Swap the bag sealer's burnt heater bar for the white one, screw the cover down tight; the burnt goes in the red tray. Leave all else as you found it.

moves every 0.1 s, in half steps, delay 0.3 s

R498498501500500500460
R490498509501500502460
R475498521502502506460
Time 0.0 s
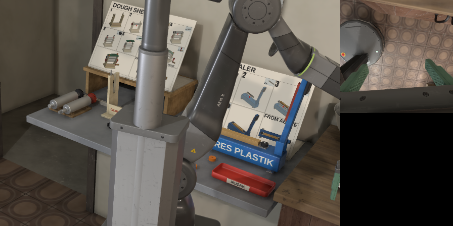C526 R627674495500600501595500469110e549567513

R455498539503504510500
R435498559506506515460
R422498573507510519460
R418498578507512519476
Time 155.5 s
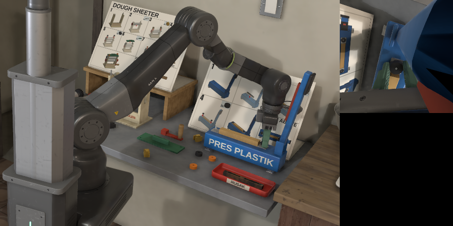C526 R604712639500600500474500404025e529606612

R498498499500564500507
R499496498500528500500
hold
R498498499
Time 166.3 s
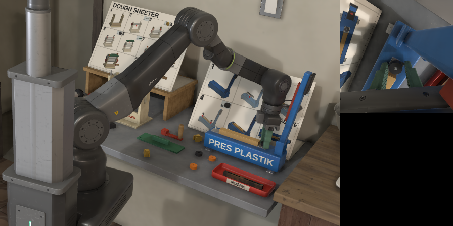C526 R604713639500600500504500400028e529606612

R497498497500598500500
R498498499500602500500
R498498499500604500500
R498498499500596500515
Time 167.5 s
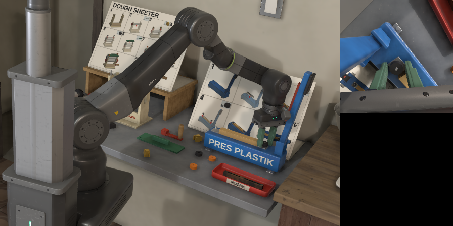C526 R604713639500600500410500457032e529606612

R498498501500398500500
R498498499500406500481
R498498499500438500500
R498500499500474500500
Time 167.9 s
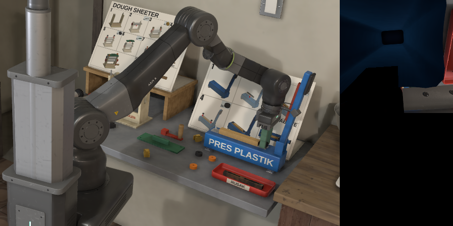C526 R604713639501600500457500410032e529606612

hold
R497500497500506500500
R498500499500544500500
R498500499500582500500
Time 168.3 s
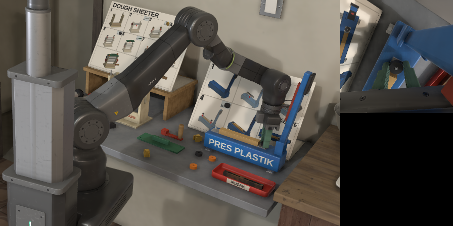C526 R604713639501600500504500400025e529606613

R498500499500600500500
R498500499500602500500
R498498499500602500500
R498498499500596500514
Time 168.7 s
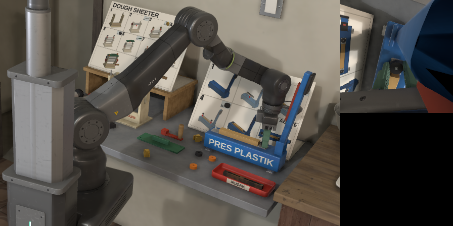C526 R604713639501600500473500404025e529606613

R498498499500562500507
R498498499500524500500
R498498499500506500500
R498498499500494500500
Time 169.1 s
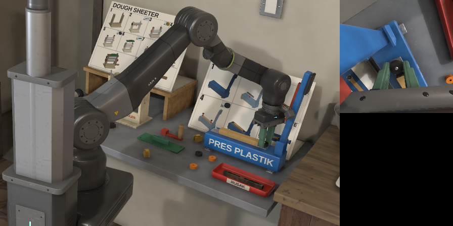C526 R604713639501600500411500454027e529606613

R498498499500456500500
R498498499500418500500
R498498499500402500500
R498498499500400500500
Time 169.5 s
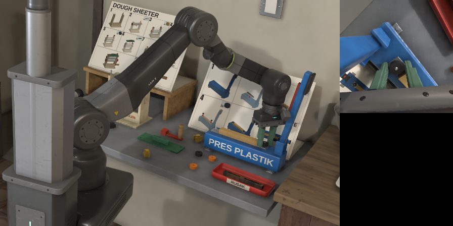C526 R604713639500600500412500453032e529606613

R498498499500398500500
R498498499500404500481
R498498499500438500500
R498498499500476500500
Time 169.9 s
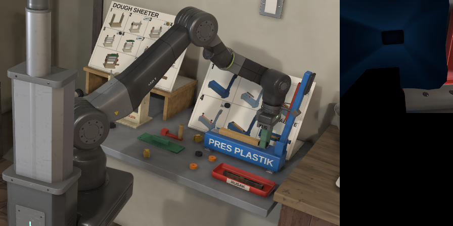C526 R604713639500600500457500410032e529606613

R498498501500494500500
R498498499500506500500
R498498499500544500500
R498498499500582500500
